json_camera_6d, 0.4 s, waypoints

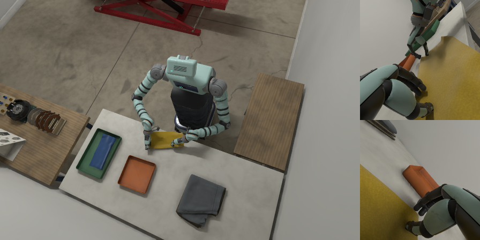R -245 212 1624, 3 63 77, -20 76 -62, 22, tips 14 22 105, 18 57 105, 3 57 105. L -36 190 1611, -22 43 88, 94 -16 31, 23, tips 12 -21 104, 18 -57 105, 4 -57 105. Base. Camera 1580, -10 -36 -93
{"right": {"position": [-0.245, 0.212, 1.624], "rotation": [0.980, 0.132, -0.150, -0.197, 0.761, -0.618], "gripper": 0.022, "thumb": [0.014, 0.022, 0.105], "index": [0.018, 0.057, 0.105], "middle": [0.003, 0.057, 0.105]}, "left": {"position": [-0.036, 0.190, 1.611], "rotation": [-0.279, -0.886, 0.369, 0.936, -0.165, 0.312], "gripper": 0.023, "thumb": [0.012, -0.021, 0.104], "index": [0.018, -0.057, 0.105], "middle": [0.004, -0.057, 0.105]}, "base": [0.000, 0.000, 0.000]}

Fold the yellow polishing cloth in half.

{"right": {"position": [-0.225, 0.241, 1.614], "rotation": [0.992, 0.042, -0.122, -0.110, 0.767, -0.632], "gripper": 0.024, "thumb": [0.014, 0.020, 0.105], "index": [0.018, 0.056, 0.105], "middle": [0.003, 0.057, 0.105]}, "left": {"position": [-0.019, 0.194, 1.611], "rotation": [-0.371, -0.853, 0.367, 0.906, -0.245, 0.346], "gripper": 0.028, "thumb": [0.010, -0.016, 0.105], "index": [0.018, -0.057, 0.105], "middle": [0.004, -0.057, 0.105]}, "base": [0.000, 0.000, 0.000]}
